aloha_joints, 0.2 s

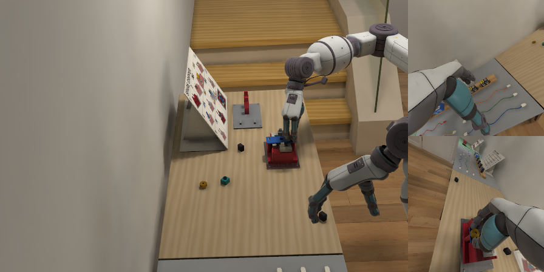R joints 127 76 -88 114 109 -59 -30, 647 -305 93, -1 1 -100, 44 90 0, 18, tips 14 37 152, 34 77 155, 9 75 153. L joints 97 64 -11 117 74 -114 31, 614 432 349, 0 0 -100, -100 0 0, 119, tips 21 14 152, 30 -130 154, 6 -130 154. Torso joints 286. Base. Camera 872 1467 1257, 5 -84 -54, -100 -2 -7
[1.691, 1.111, -0.192, 2.037, 1.291, -1.982, 0.550, 1.00, 0.021, 0.014, 0.152, 0.030, -0.130, 0.154, 0.006, -0.130, 0.154, 2.215, 1.324, -1.541, 1.996, 1.910, -1.036, -0.525, 0.15, 0.014, 0.037, 0.152, 0.034, 0.077, 0.155, 0.009, 0.075, 0.153, 0.286, 0.000, 0.000, 0.000]

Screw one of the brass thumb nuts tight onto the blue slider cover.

[1.690, 1.111, -0.191, 2.038, 1.292, -1.982, 0.550, 1.00, 0.021, 0.014, 0.152, 0.030, -0.130, 0.154, 0.006, -0.130, 0.154, 2.216, 1.324, -1.542, 1.999, 1.906, -1.036, -0.520, 0.19, 0.015, 0.034, 0.152, 0.034, 0.082, 0.155, 0.009, 0.078, 0.153, 0.286, 0.000, 0.000, 0.000]
